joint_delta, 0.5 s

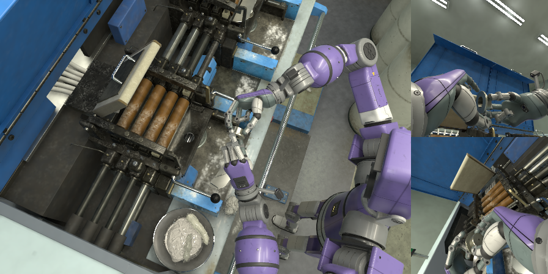R joints 128 51 -90 108 103 -29 110, 450 2 287, -2 99 -10, 98 -1 -22, 26, tips 14 24 124, 24 64 125, 7 65 125, -10 43 56. L joints 127 54 -112 126 133 50 -8, 444 27 282, 54 -84 3, -28 -22 -93, 45, tips 15 -6 125, 15 -88 126, 6 -43 75, -10 -40 66. Torso joints 540. Base. Camera 385 346 1067, 16 -34 -93, -92 -40 -1

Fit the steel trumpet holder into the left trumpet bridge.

R500500500500500500500485t502518496i498488496m500494498r500500500 L500500500500500500500470t500492500i500512500m501500499r500500500
